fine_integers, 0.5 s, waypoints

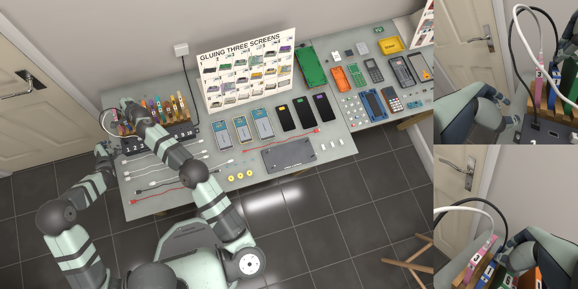R 706 85 171, 2 40 -91, 100 2 4, 0, tips 15 32 104, 13 48 105, 6 38 53, -8 36 47. L 610 165 105, 44 -44 -79, -70 -71 0, 14, tips 13 -21 105, 13 -58 105, 5 -37 62, -8 -34 55. Base. Camera 200 -135 1253, 25 -9 -96, -28 -96 2
70586,8534,17119,-19717,-20355,-4543,0,1521,3151,10365,1339,4800,10508,565,3773,5260,-847,3598,4712,61003,16497,10503,25465,-10466,8821,1408,1256,-2093,10465,1279,-5834,10501,546,-3689,6195,-803,-3386,5495,0,0,0

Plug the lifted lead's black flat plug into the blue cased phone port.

70498,8581,16143,-19702,-20346,-4412,0,1753,6455,8365,2157,1384,8306,558,3783,5284,-843,3506,4778,61052,16491,10470,25463,-10461,8811,1364,1215,-2077,10492,1277,-5793,10495,539,-3613,6161,-805,-3382,5466,-2,-9,5
